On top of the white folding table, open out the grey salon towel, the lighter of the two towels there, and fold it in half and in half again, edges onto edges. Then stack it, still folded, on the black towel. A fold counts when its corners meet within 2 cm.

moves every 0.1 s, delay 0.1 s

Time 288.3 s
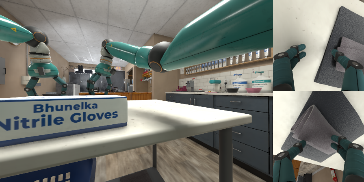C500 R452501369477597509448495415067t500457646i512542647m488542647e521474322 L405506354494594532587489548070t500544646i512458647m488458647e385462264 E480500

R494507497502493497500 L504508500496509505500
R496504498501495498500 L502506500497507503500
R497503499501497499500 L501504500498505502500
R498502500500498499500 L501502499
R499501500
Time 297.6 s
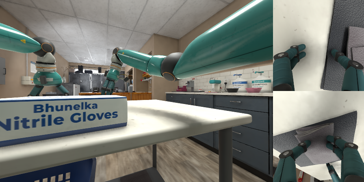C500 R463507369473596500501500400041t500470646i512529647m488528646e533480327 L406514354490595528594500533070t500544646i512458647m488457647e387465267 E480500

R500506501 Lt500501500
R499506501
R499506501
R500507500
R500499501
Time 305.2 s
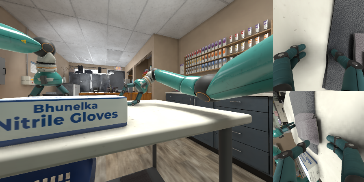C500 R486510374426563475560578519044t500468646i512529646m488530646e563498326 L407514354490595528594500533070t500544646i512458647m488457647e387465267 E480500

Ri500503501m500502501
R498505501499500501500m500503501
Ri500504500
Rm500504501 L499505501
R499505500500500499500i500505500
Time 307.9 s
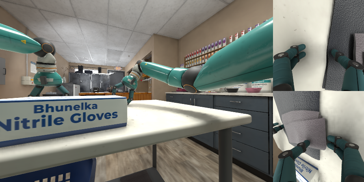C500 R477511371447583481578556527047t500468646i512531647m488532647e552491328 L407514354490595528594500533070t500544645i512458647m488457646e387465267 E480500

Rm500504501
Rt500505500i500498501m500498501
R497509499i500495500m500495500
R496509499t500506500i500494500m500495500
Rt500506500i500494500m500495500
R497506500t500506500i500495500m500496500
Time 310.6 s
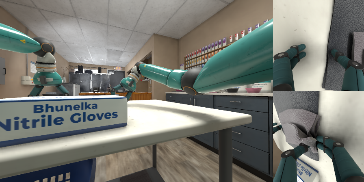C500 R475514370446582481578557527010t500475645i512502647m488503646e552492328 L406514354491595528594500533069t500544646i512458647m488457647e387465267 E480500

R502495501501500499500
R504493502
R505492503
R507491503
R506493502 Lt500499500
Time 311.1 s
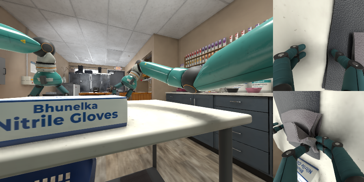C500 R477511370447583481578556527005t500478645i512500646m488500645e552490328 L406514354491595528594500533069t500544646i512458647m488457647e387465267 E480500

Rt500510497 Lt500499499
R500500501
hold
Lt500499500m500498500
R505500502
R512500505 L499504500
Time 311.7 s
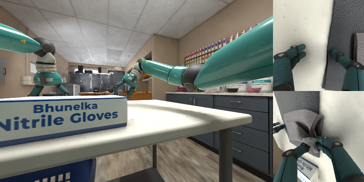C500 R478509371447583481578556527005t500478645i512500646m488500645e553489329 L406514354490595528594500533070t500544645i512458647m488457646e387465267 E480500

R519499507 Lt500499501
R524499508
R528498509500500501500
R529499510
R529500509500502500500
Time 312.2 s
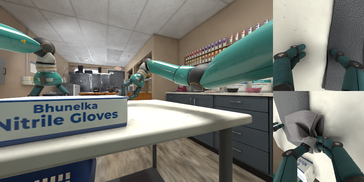C500 R489508374447583482578556527005t500478645i512500646m488500645e560489329 L406514354490595528594500533070t500544645i512458647m488457646e387465267 E480500

R529500508499505500500e519504497
R530500507499506500500t500510497e520506496 Lm500499501
R530501507500507500500
R530501506500507500500
R529501505500506500500
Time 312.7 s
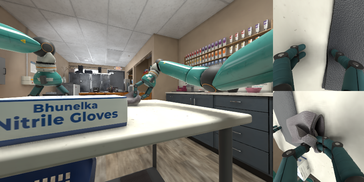C500 R505508378445582486580557520005t500478645i512500646m488500645e571490327 L406514354490595528594500533070t500544645i512458647m488457647e387465267 E480500

R529501505500507499500
R529501504500510498500
R530501502500511498500
R530501501500512498500
R527501501500511498500 Lm500499500
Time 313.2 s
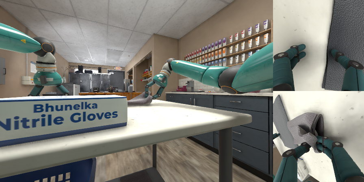C500 R522508380445583495583555507004t500478645i512500646m488500645e584491323 L406514354490595528594500533070t500544645i512458647m488457647e387465267 E480500

R522501500500509498500m500494498
R516500500500507498500
R512500500499505499500i500492496
R507500500499503499500t500510496
Rt500510497
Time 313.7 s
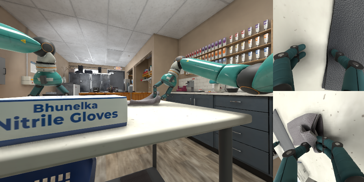C500 R533509380447585504585553494004t500479645i512500646m488500646e594491318 L406514354490595528594500533070t500544645i512458647m488457647e387465267 E480500

hold
Rm500494497 Lm500499500
hold
R505501500500503500500 L499501500
R513501498500507499500 L499496498
R521500496500512498500 L499488497
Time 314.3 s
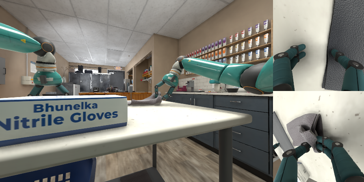C500 R535509380448585506585552490004t500479645i512500646m488500646e596491317 L406514354490595528594500533070t500544646i512458647m488456647e387465267 E480500

R528499495500515498500 L500481496m500501500
R531500494500517498500e527500480 L500478494
R531500493500517498500 L499479492t500501500
R528500491499517497500 L497482488
R525500488498518497500 L496483483
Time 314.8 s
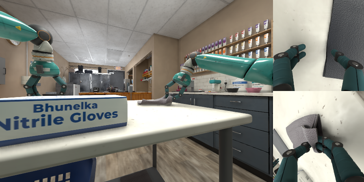C500 R550509377455587520580549465004t500479645i512500646m488500646e609490308 L406504350490595528594500533070t500544646i512458647m488457647e386461265 E480500

R522500486498518497500 L494485478
R521500485498517497500t500510497 L493486475
R520500484498517497500 L493487473
R519500483498517498500 L493488473
R519499481498516498500 L494489471
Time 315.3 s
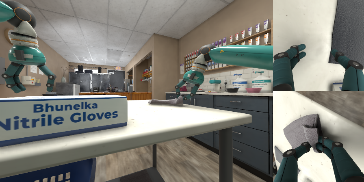C500 R562509369468590529567543439003t500479645i512500646m488500646e621485296 L402496337490595528594500533070t500544646i512458647m488457647e379457255 E480500

R518500478497516498500 L494490468
R517500474497515498500 L495492465
R517500471497514498500 L496493462
R517500469497514498500m500493497 L496494461
R516500469497514498500 L496495460
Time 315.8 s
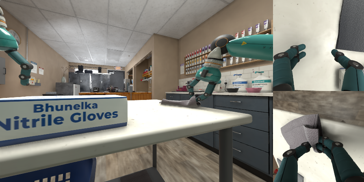C500 R572509355480592533548539421003t500480645i512500646m488500646e628485285 L399491319490595529594500533070t500544646i512458647m488457647e371454240 E480500

R514500472497512498500 L497496464
R511500477497510499500 L498497471
R508500483498508499500e506502488 L499498478
R506500488499506499500e506497489 L499498484
R503500492499503499500e503497495 L499499491
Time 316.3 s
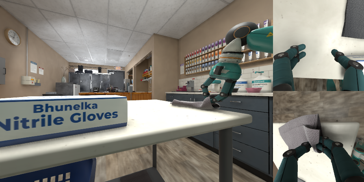C500 R578509343488593533533535413003t500480645i512500646m488500646e631491277 L398490303489595529594501533070t500544646i512458647m488457647e367453224 E480500

Re501499498 L499500497e501497497
R500500500
hold
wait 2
L500500500
hold
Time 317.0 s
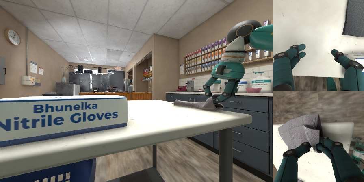C500 R578509341489594533531534411003t500480645i512500646m488500646e632490276 L398489301490595528594500533070t500544646i512458647m488457647e367452221 E480500

hold
R500500498500503500500e502497497
R501500496500507500500e502493497
R502500494499510500500e504491495
R503500493499512501500e502492496
R503500493499512500500
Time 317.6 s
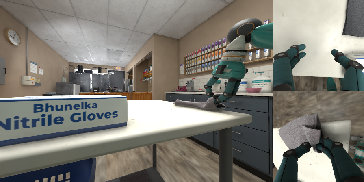C500 R579509340492594533523534409003t500480645i512500646m488500646e633487274 L398489301490595528594501533070t500544646i512458647m488457647e367452222 E480500

R503500493499512500500
R502500494499511500500
R501500495500508500500e501493498
R501500497500506500500e503489495
R501500498499504500500
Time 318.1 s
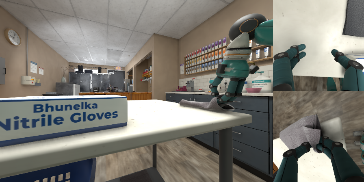C500 R580509336498594533504533406003t500480645i512500646m488499646e634485273 L398489301490595528594500533070t500544646i512458647m488457647e367452221 E480500

hold
R500501499500501500500
hold
hold
hold
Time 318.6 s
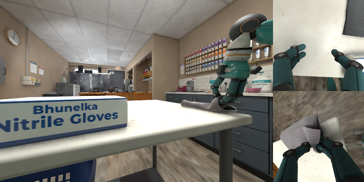C500 R580510335500595533500533405003t500480645i512500646m488499646e634484272 L398490301490595528594500533070t500544646i512458647m488457647e367452221 E480500

R500500499i500492496m500494497
R500500498t500504498i500502499m500504499
R500500497t500495500i500519501m500520501
R500500497t500489501i500528500m500529501
R500500497t500488501i500526500m500527501
R500500497m500516500
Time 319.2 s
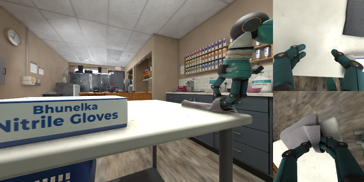C500 R580510334500595533500533405021t500476645i512514647m488515647e634484272 L398490301490595528594500533070t500544646i512458647m488457647e367452221 E480500

R500499496t500497500i500507500
R500499495
R501499495e502499496
R501498496e502495496
R500495495e502493496
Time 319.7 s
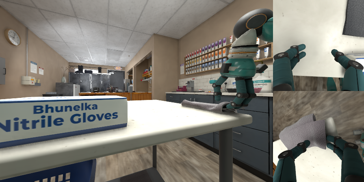C500 R581510332500595533500533405045t500468646i512530647m488530647e635485270 L398490301490595528594500533070t500544646i512458647m488457647e367452221 E480500

R500493494500499500500e502495496
R500492494501495500500e502499495
R500489496502491500500e502497494
R501485496502487500500e503496492
R501482495503484501500e502503493
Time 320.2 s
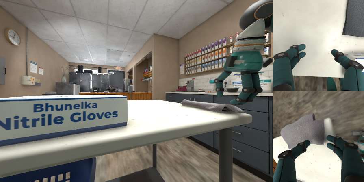C500 R581505329497594534507534406045t500468646i512530647m488530647e636482268 L398489301490595528594500533070t500544646i512458647m488457647e367452221 E480500

R502483497504483501500e501506494
R504485501504483501500e500508497
R507490506503483501500
R508495511502482502500
R510497515502482502500
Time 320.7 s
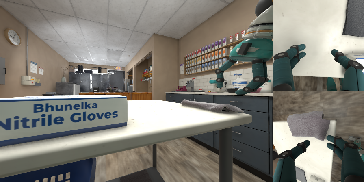C500 R582497329485592537535540415045t500468646i512530647m488530647e637485265 L398489301490595528594500533070t500544646i512458647m488457647e367452221 E480500

R511500517503483502500
R511500518503483502500
R511500517503483502500
R510500517503482502500
R510500518503482502500
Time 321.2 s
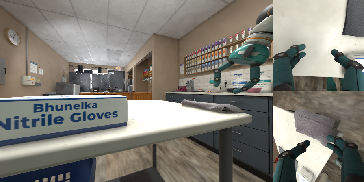C500 R587496338469589533558545433045t500468646i512530647m488530647e636488266 L398489301490595528594500533070t500544646i512458647m488457647e367452221 E480500

R511501518503483502500
R511501518503483502500
R509502518503483502500
R507503518502483503500
R505507519502482504500
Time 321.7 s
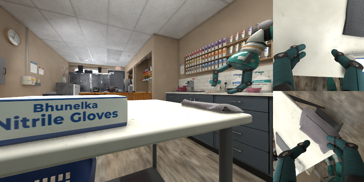C500 R593496348455586525575551457045t500468646i512530647m488530647e634486272 L398489301490595528594500533070t500544646i512458647m488457647e367452221 E480500

R504511520502482505500
R502513520501483506500
R501514520501484506500
R500514519502485505500
R500513518502486504500
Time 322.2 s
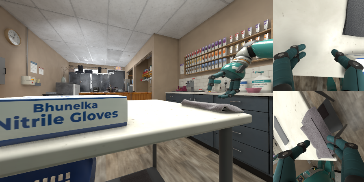C500 R594501358441581509579559484045t500468646i512530647m488530647e630479282 L398489301490595528594501533070t500544646i512458647m488457647e367452222 E480500

R500512516501487504500
R500512515501488504500
R499513514501487504500
R497516513500486505500
R494518511500484505500
